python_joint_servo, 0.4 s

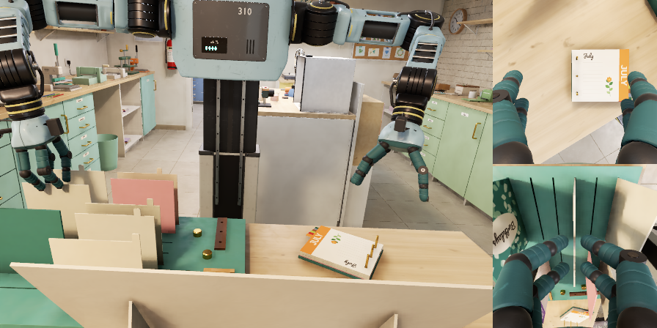R joints 101 73 -124 103 -81 64 24, 423 -341 164, -5 17 -98, -100 -1 4, 12, tips 19 -15 131, 19 14 131, -19 15 131, -19 -15 131. L joints 69 92 -93 119 -99 44 -95, 426 347 180, 36 -23 -91, -54 -84 0, 112, tips 18 66 131, 19 -66 131, -19 -66 131, -19 66 131. Torso joints 835. Base. Camera 1062 40 441, -94 2 -33, 0 100 4
right.servo_j([1.758, 1.269, -2.168, 1.789, -1.413, 1.110, 0.426])
right.gripper.move(0.012)
right.move_thumb(0.019, -0.015, 0.131)
right.move_index(0.019, 0.014, 0.131)
right.move_middle(-0.019, 0.015, 0.131)
right.move_ring(-0.019, -0.015, 0.131)
left.servo_j([1.204, 1.608, -1.621, 2.082, -1.736, 0.766, -1.655])
left.gripper.move(0.112)
left.move_thumb(0.018, 0.066, 0.131)
left.move_index(0.019, -0.066, 0.131)
left.move_middle(-0.019, -0.066, 0.131)
left.move_ring(-0.019, 0.066, 0.131)
torso.move(0.835)
base.move(0.000, 0.000, 0.000)

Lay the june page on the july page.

right.servo_j([1.732, 1.267, -2.157, 1.785, -1.422, 1.095, 0.427])
right.gripper.move(0.013)
right.move_index(0.019, 0.015, 0.130)
left.servo_j([1.209, 1.613, -1.615, 2.087, -1.729, 0.775, -1.657])
left.move_thumb(0.018, 0.066, 0.132)
torso.move(0.831)
